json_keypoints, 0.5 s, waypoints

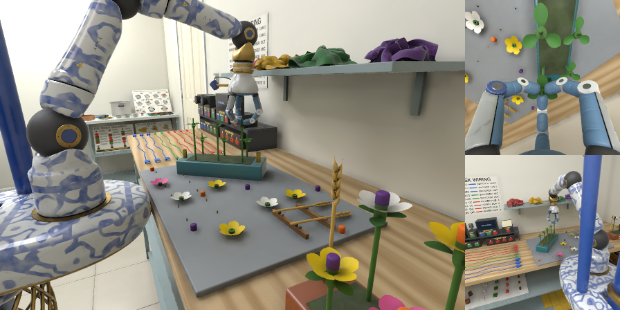R 526 64 185, -5 0 -100, 94 34 -4, 9, tips 0 -13 132, 11 6 132, -10 6 132. Base. Camera 177 -672 323, 38 88 -28, 92 -40 -3
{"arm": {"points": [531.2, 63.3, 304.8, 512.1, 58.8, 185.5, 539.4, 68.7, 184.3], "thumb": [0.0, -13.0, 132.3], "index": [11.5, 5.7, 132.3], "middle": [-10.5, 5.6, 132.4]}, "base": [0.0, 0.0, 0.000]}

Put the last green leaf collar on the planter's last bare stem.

{"arm": {"points": [530.8, 62.6, 297.2, 516.0, 59.7, 177.7, 534.8, 66.5, 176.9], "thumb": [0.0, -9.9, 130.3], "index": [9.0, 4.2, 130.9], "middle": [-8.5, 3.6, 130.4]}, "base": [0.1, 0.1, 0.000]}
